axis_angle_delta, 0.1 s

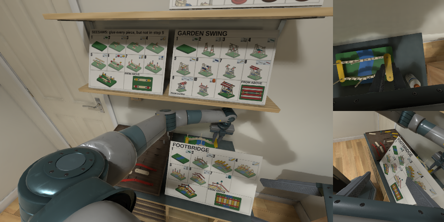R 393 -62 344, -1 71 -71, 100 1 0, 113. L 749 168 93, 12 7 -99, 50 -87 0, 21. Base. Head 42 36. Camera 122 58 746, 60 54 -59, 67 -74 0

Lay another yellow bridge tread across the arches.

right position: 0.0 0.0 0.0; rotation: -1.00 -0.02 0.00 0.1
left position: 0.0 0.1 -0.7; gripper: 1.5
base: 0.0 0.0 0.0
